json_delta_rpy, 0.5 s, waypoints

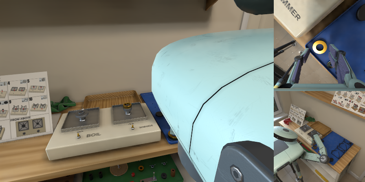R 495 9 60, 0 0 -100, 81 -58 0, 60. Base. Camera 6 233 443, 91 -13 -39, -15 -99 -4

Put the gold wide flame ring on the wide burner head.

{"arm": {"position": {"x": 1.3, "y": -1.3, "z": -35.7}, "rotation": {"roll": 0.0, "pitch": -0.1, "yaw": -0.2}}}
